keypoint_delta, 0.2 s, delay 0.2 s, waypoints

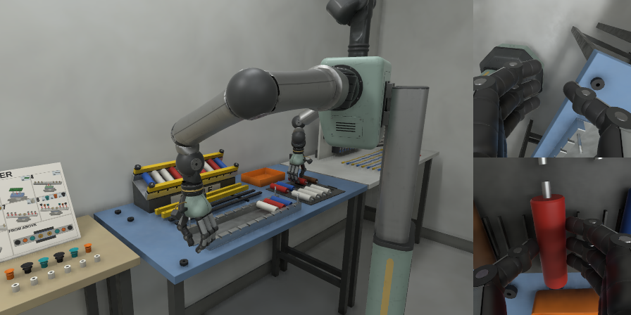R 342 531 1718, 4 100 4, -76 5 -65, 26, tips 0 -22 145, 23 22 147, 0 22 147, -23 22 147. L -110 449 838, 6 100 -3, -87 6 48, 24, tips 0 22 145, 23 -20 147, 0 -20 147, -23 -20 147. Base. Camera 579, 0 23 97, 100 0 0

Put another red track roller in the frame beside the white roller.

R470430450490501491510499509t500512496i500491497m500493498r500492498 L499500499497500503504500499t500500500i500500500m500500500r500500500
